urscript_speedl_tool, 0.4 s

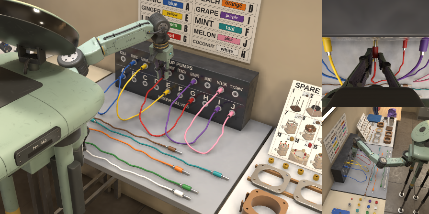R 45 745 1476, 12 97 20, 85 0 -53, 15. Base. Camera 923, 2 52 85, 100 -4 0

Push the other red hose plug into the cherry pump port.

speedl(in_tool([0.025, 0.000, 0.005, 0.00, 0.00, 0.00]), a=5)
rq_move(255)
set_base([0.000, 0.000, 0.000])
